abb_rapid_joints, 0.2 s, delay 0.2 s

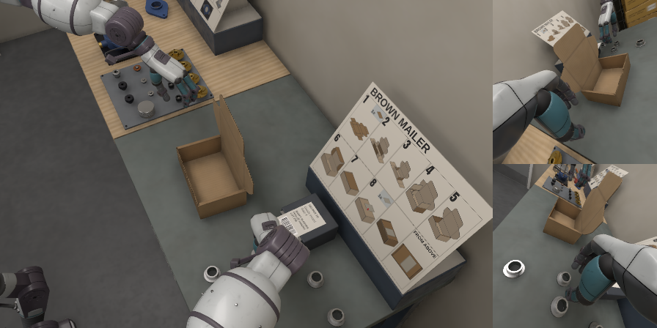R joints 103 60 -78 89 109 -62 -49, 760 -317 86, 1 0 -100, 34 94 0, 46, tips 21 25 153, 30 91 154, 5 91 154. L joints 132 61 -110 108 98 -36 -6, 740 206 157, 8 -10 -99, -65 75 -13, 50, tips 21 -22 153, 30 -91 155, 6 -92 154. Torso joints 426. Base. Camera 488 -785 1201, 26 53 -81, 90 -44 0
T_ROB_R: MoveAbsJ [102.8,60.4,-77.9,89.3,109.4,-61.9,-49.2], vmax, fine, tool0;
T_ROB_R: g_MoveTo 45.9;
T_ROB_R: Set_thumb [21.4,24.9,153.1];
T_ROB_R: Set_index [29.9,91.4,154.4];
T_ROB_R: Set_middle [5.5,91.0,154.4];
T_ROB_L: MoveAbsJ [131.8,60.9,-110.4,107.9,98.1,-35.8,-6.0], vmax, fine, tool0;
T_ROB_L: g_MoveTo 49.7;
T_ROB_L: Set_thumb [21.4,-21.7,153.4];
T_ROB_L: Set_index [29.7,-91.3,154.7];
T_ROB_L: Set_middle [6.1,-92.2,154.5];
Set_torso [426.1];
Set_base [0.0,0.0,0.0];

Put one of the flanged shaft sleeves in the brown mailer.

T_ROB_R: MoveAbsJ [103.2,59.8,-79.8,89.3,109.5,-60.3,-49.1], vmax, fine, tool0;
T_ROB_R: g_MoveTo 46.0;
T_ROB_R: Set_thumb [21.1,24.8,153.2];
T_ROB_R: Set_index [29.9,91.0,154.5];
T_ROB_R: Set_middle [5.5,91.0,153.9];
T_ROB_L: MoveAbsJ [131.8,60.9,-110.4,107.8,98.1,-35.7,-6.1], vmax, fine, tool0;
T_ROB_L: g_MoveTo 48.7;
T_ROB_L: Set_thumb [21.4,-23.0,153.4];
T_ROB_L: Set_index [29.7,-92.0,154.7];
T_ROB_L: Set_middle [6.0,-92.0,154.5];
Set_base [-0.1,0.0,0.0];
